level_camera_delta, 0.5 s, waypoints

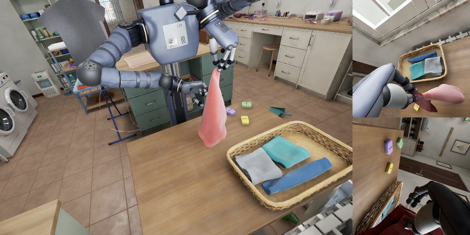R 77 412 634, 48 43 -77, 85 0 53, 28, tips 15 25 124, 24 69 125, 6 68 125, -10 40 66, -22 39 60. L 112 215 538, -7 98 17, -74 -17 66, 0, tips 13 -38 126, 20 -49 125, 8 -50 126, -10 -43 56, -22 -42 51. Base. Camera 584, -9 59 80, 99 15 0

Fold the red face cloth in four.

R512507490497474499499t500500500i500499500m500500500r500500500l500500500 L500500500500500500501t505469486i499514494m497514492r500500500l501501501
